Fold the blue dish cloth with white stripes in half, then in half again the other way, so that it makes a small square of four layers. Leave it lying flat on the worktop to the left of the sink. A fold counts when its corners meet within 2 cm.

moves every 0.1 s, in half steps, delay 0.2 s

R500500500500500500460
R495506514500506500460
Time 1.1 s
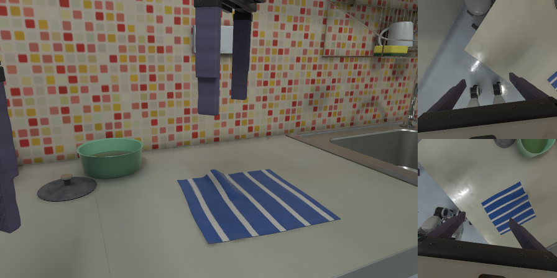C516 R506515356500600500535500594128e581452357 L452533289500600500535500594128e456475215

R488516533500516500460
R479530554501526498500
R472542571501532498460
R467550580503536500460
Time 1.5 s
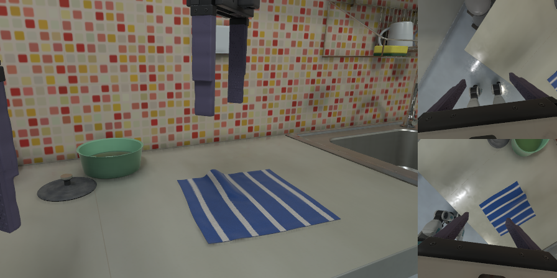C516 R503520365501600500548500588088e578451357 L452533289500600500535500594128e456475215

R466556585503536500460
R468560583502534501463
R469562582502534501500
R468566579503534500500
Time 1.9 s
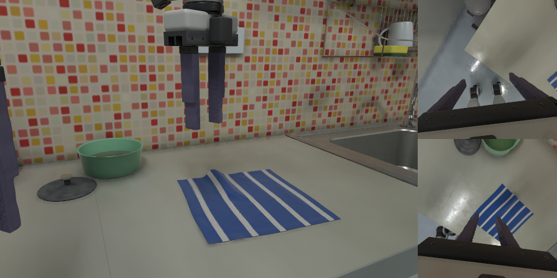C516 R497531381502600500567499574035e567453359 L452533289500600500535500594128e456475215

R469572574504536501500
R472576567504536501500
R477578560502536501500
R480574547502534501500
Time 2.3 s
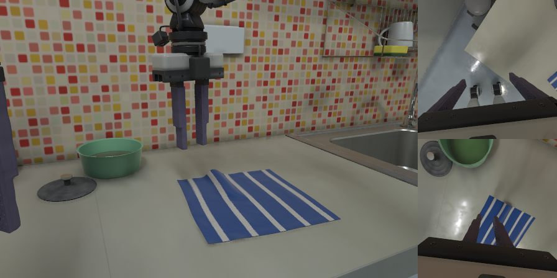C516 R490548398503600500586497551035e552459361 L452533289500600500535500594128e456475215

R486566532503530500500
R491552518504522501500
R496540509502512501500
R498524503
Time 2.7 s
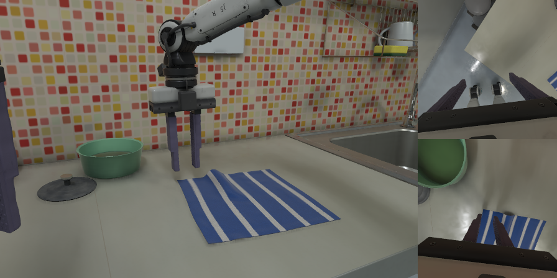C516 R488561404504600501594496533035e543468362 L452533289500600500535500594128e456475215

R497510500
hold
R500500500
hold
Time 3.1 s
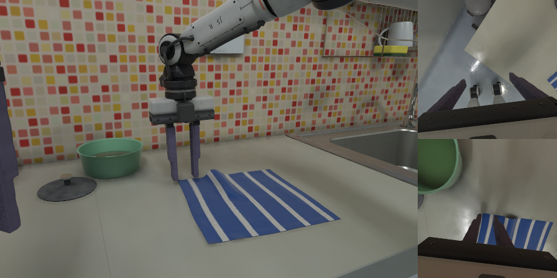C516 R487564405503600501595497532035e541470362 L452533289500600500535500594128e456475215

R500504500500502500500
R501508498500506500500
R501510498502506501500
R500510500502506501500
R500510500
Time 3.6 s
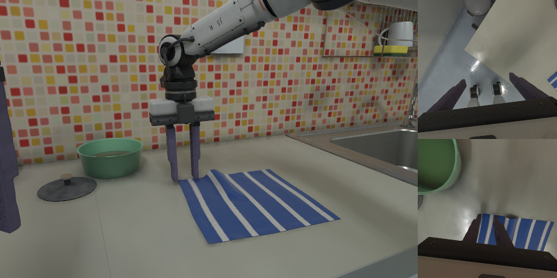C516 R488565404503600501596497529035e542470362 L452533289500600500535500594128e456475215

R498512499
R498512499
R500500500
hold
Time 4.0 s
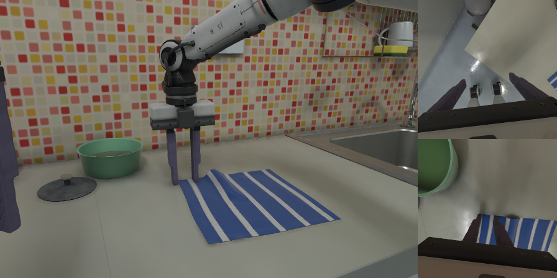C516 R487566404503600501596497528034e541471362 L452533289500600500535500594128e456475215

hold
hold
hold
hold
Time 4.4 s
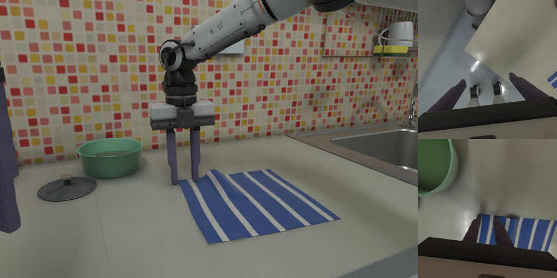C516 R487566404503600501596497528035e541470362 L452533289500600500535500594128e456476215

R500502500
R500504500
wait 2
R500504500498500499495
hold
R500504500500500500500
R500504500500500500505
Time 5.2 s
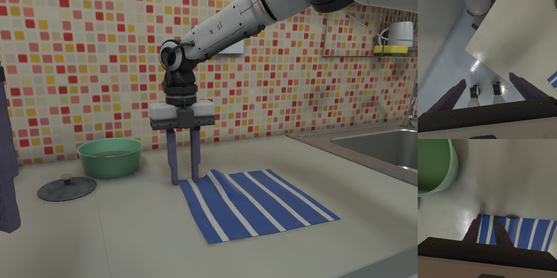C516 R487566404503600501596497528034e541471362 L452533289500600500535500594128e456475215

R500504500500500500505
R500504500500500500505
R500504500500500500505
R500504500499500502505
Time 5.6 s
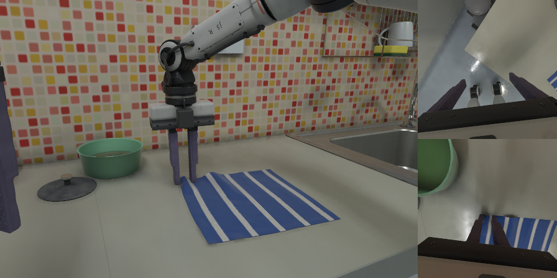C516 R487566404503600501596497528024e541471362 L452533289500600500535500594128e456475215

R500504500499500502505
R500504500500500500505
R500504500500500500505
R501504498500500500505
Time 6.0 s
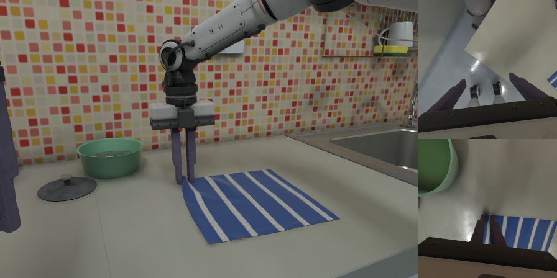C516 R487566405503600501596497528010e541470362 L452533289500600500535500594128e456475215

R501504498498500499505
R500504500498500499505
R500504500500500500505
hold
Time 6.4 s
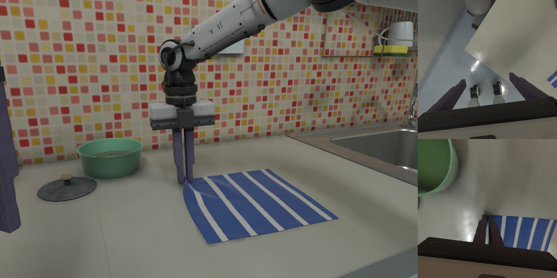C516 R487566405503600501596496528008e541471362 L452533289500600500535500594128e456475215

hold
hold
R510482503
R524458508
R535436514499504502500
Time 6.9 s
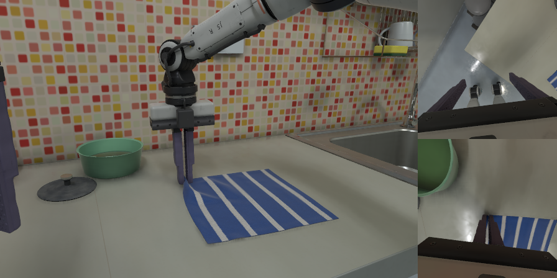C516 R488565405503600501596496528008e542469362 L452533289500600500535500594128e456476215

R545426516499508502500
R553426520499510502500
R559434522498510499500
R569450524498512499500
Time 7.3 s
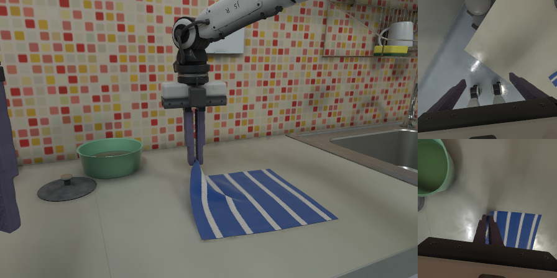C516 R496552408501600501597498524008e554463363 L452533289500600500535500594128e456476215

R577470528500512500500
R582496527500512500500
R582520527500512500505
R575542526500512500500
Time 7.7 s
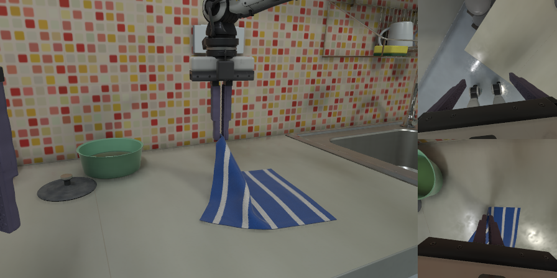C516 R514543414500600500599500514008e568462364 L452533289500600500535500594128e456476215

R566554525500510500500
R550554517500506500500
R532546511
R515526506
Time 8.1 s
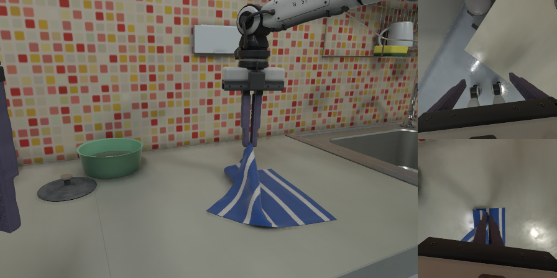C516 R527552418500600500600500508008e578470365 L452533289500600500535500594128e456476215

R506510502
hold
hold
R515518506
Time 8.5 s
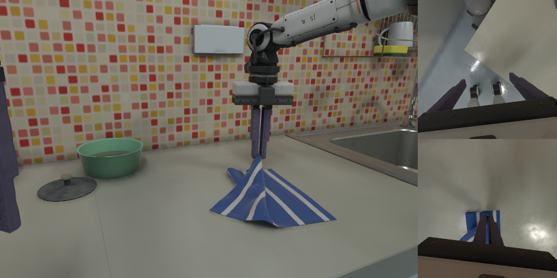C516 R530557419500600500600500507008e579472365 L452533289500600500535500594128e456475215

R529534512
R526536509
R512524504
R504512501
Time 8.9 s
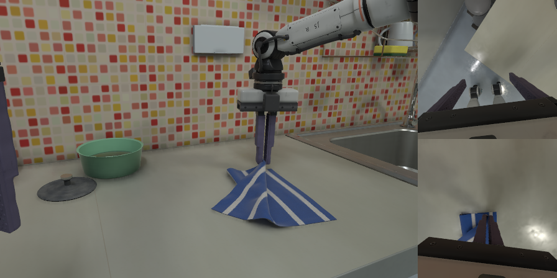C516 R534563421500600500600500507008e581475366 L452533289500600500535500594128e456475215

hold
hold
hold
R499500502500502500527
hold
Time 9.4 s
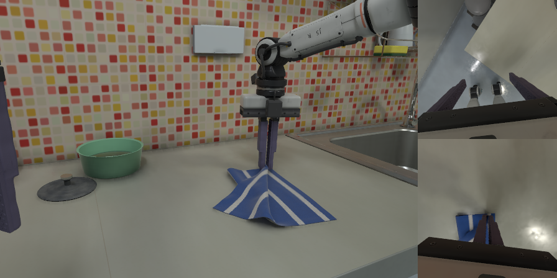C516 R535564421500600500600500507008e582476366 L452533289500600500535500594128e456475215

R500500500
hold
hold
hold
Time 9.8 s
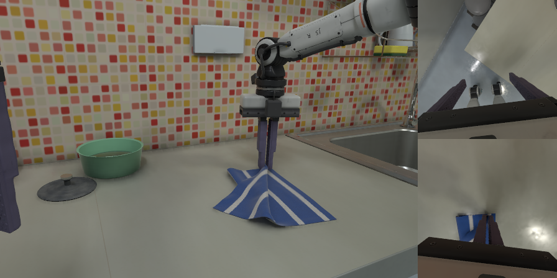C516 R535564421500600500600500506026e581476366 L452533289500600500535500594128e456475215

hold
hold
R494474491500504500500
R487450480498510499500
R474440458500520497500
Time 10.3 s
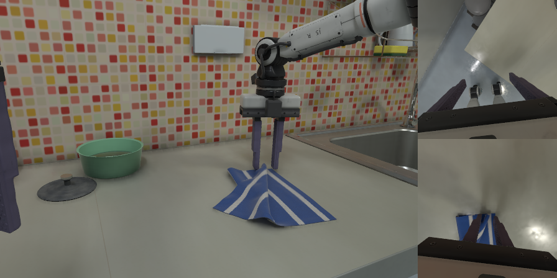C516 R534562420500600500600500505035e582475366 L452533289500600500535500594128e456476215

R462448434500528497500
R453460420498530499500
R449476414498530499500
R448492413498528499500
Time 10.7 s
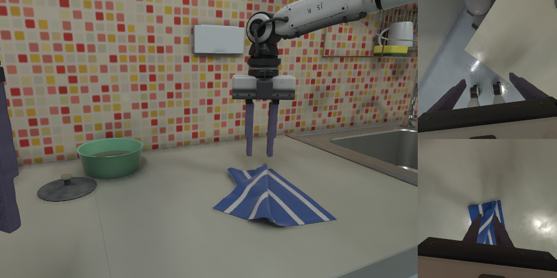C516 R525550406501600500599499484035e583466363 L452533289500600500535500594128e456475215

R446504412498528499500
R448518413498528499500
R450530417498528499500e460478497
R459540434499528502500e458484499
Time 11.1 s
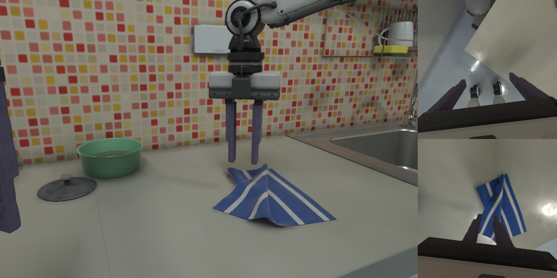C516 R515551389503600500594497466035e578459361 L452533289500600500535500594128e456475215

R470546453499526502500
R484544475499516502500
R493536490499508502500
R495520496
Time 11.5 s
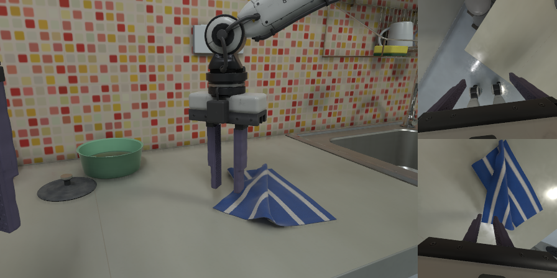C516 R508562378503600499586497450035e570457361 L452533289500600500535500594128e456475215

R498506499
hold
hold
R500510497500502500500
